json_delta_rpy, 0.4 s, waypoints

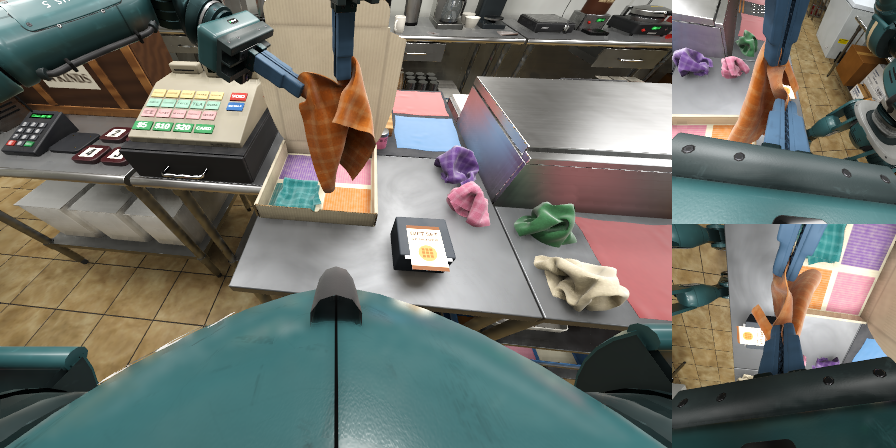R 481 -9 380, 0 0 -100, 96 27 0, 2. L 482 61 356, -29 -85 -45, -95 32 1, 2. Base. Head 0 52. Camera 105 0 496, 62 0 -79, 0 -100 0

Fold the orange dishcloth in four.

{"right": {"position": {"x": -1.3, "y": -6.1, "z": 3.8}, "rotation": {"roll": 0.0, "pitch": 0.0, "yaw": -6.0}, "grip": 0.00}, "left": {"position": {"x": 3.1, "y": 12.0, "z": 26.7}, "rotation": {"roll": 7.6, "pitch": -3.3, "yaw": 3.0}, "grip": 0.00}, "head": {"pan": -0.2, "tilt": -0.1}}
